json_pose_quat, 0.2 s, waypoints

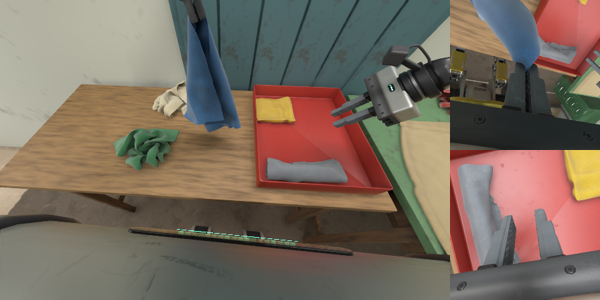R 415 -266 980, 14 50 -85, 99 -1 16, 24. L 407 77 1188, 1 -31 -95, 23 -92 30, 3. Base. Head 5 58. Camera 109 6 1269, 53 5 -85, 9 -100 0
{"right": {"position": [0.415, -0.266, 0.980], "rotation": [0.129, -0.670, -0.691, -0.238], "gripper": 0.024}, "left": {"position": [0.407, 0.077, 1.188], "rotation": [0.157, 0.981, 0.116, -0.013], "gripper": 0.003}, "base": [0.000, 0.000, 0.000], "head": [0.088, 1.011]}

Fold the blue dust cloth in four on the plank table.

{"left": {"position": [0.394, 0.081, 1.208], "rotation": [0.169, 0.980, 0.102, -0.016], "gripper": 0.000}}
